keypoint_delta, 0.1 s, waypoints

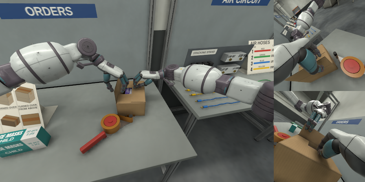R -1 425 594, -62 78 2, -78 -62 1, 0, tips 20 60 150, 28 70 155, 6 63 153. L -115 369 491, 3 100 0, -100 3 1, 39, tips 21 -28 153, 30 -88 154, 6 -88 154. Base. Head 0 38. Camera 565, 0 61 79, 100 0 0

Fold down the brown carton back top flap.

R501506499500501501500501501t505520490i501480492m501492496 L500499500496501500505501500t500500500i500500500m500500500 B499500500 E501500
